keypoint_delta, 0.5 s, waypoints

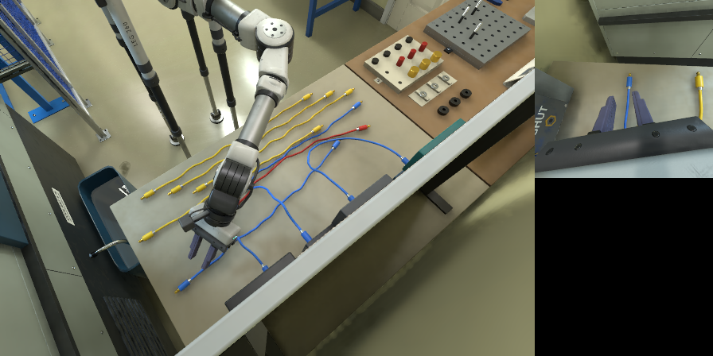R -162 678 115, -40 71 -58, -83 0 56, 30. Base. Camera 769, -1 90 43, 100 1 0

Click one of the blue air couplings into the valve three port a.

R450574452503500500502499499 B500500500
